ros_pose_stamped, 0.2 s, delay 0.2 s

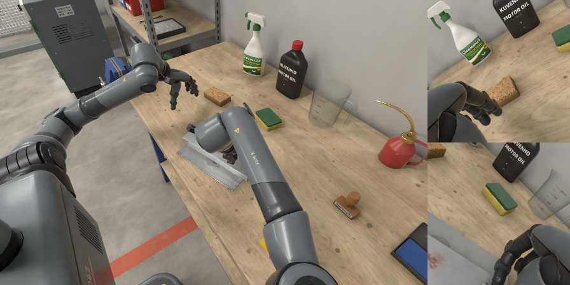R 545 113 958, 1 0 -100, 97 23 0, 0, tips 17 38 107, 24 51 109, 6 45 65, -13 42 58. L 521 408 1016, 0 0 -100, -95 -31 0, 90, tips 16 7 123, 28 -100 125, 6 -100 125, -17 -100 121. Camera 254 -263 1535, 34 60 -73, 85 -53 -4
right_pose: {position: {x: 0.5450, y: 0.1133, z: 0.9578}, orientation: {x: 0.622, y: 0.783, z: 0.000, w: 0.004}}
right_gripper: {position: 0.0000}
right_thumb: {thumb_x: 0.0166, thumb_y: 0.0377, thumb_z: 0.1066}
right_index: {index_x: 0.0243, index_y: 0.0509, index_z: 0.1086}
right_middle: {middle_x: 0.0056, middle_y: 0.0449, middle_z: 0.0655}
right_ring: {ring_x: -0.0134, ring_y: 0.0419, ring_z: 0.0584}
left_pose: {position: {x: 0.5207, y: 0.4080, z: 1.0159}, orientation: {x: -0.809, y: 0.588, z: -0.002, w: 0.001}}
left_gripper: {position: 0.0901}
left_thumb: {thumb_x: 0.0164, thumb_y: 0.0068, thumb_z: 0.1234}
left_index: {index_x: 0.0284, index_y: -0.0998, index_z: 0.1247}
left_middle: {middle_x: 0.0056, middle_y: -0.0997, middle_z: 0.1247}
left_ring: {ring_x: -0.0173, ring_y: -0.1000, ring_z: 0.1214}

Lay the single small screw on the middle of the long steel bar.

right_pose: {position: {x: 0.5336, y: 0.1854, z: 0.9463}, orientation: {x: 0.639, y: 0.769, z: 0.000, w: 0.003}}
right_gripper: {position: 0.0005}
right_thumb: {thumb_x: 0.0174, thumb_y: 0.0402, thumb_z: 0.1057}
right_index: {index_x: 0.0243, index_y: 0.0480, index_z: 0.1068}
right_middle: {middle_x: 0.0056, middle_y: 0.0450, middle_z: 0.0655}
right_ring: {ring_x: -0.0132, ring_y: 0.0412, ring_z: 0.0591}
left_pose: {position: {x: 0.5205, y: 0.4080, z: 1.0160}, orientation: {x: -0.809, y: 0.588, z: -0.003, w: 0.000}}
left_thumb: {thumb_x: 0.0165, thumb_y: 0.0068, thumb_z: 0.1235}
left_index: {index_x: 0.0286, index_y: -0.0990, index_z: 0.1247}
left_middle: {middle_x: 0.0056, middle_y: -0.1005, middle_z: 0.1247}
left_ring: {ring_x: -0.0173, ring_y: -0.0995, ring_z: 0.1212}
